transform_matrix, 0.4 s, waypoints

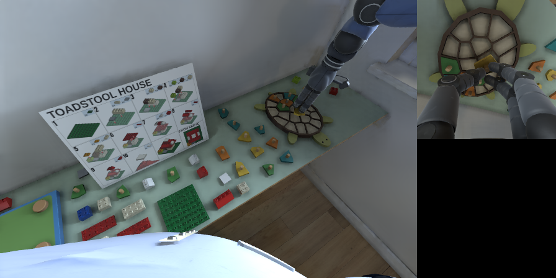R 736 -230 85, -1 13 -99, -92 39 6, 0, tips 0 -13 176, 15 13 179, -15 6 176. Base. Camera 126 10 611, 56 13 -82, 22 -97 -1
matrix: -0.398 -0.917 -0.012 0.736 -0.910 0.393 0.133 -0.230 -0.117 0.063 -0.991 0.085; gripper: 0.000; thumb: 0.000 -0.013 0.176; index: 0.015 0.013 0.179; middle: -0.015 0.006 0.176
base: 0.000 0.000 0.000

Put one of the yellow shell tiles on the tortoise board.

matrix: -0.395 -0.918 -0.020 0.731 -0.911 0.389 0.135 -0.228 -0.116 0.071 -0.991 0.062; thumb: 0.000 -0.011 0.176; index: 0.015 0.007 0.177; middle: -0.015 0.009 0.177
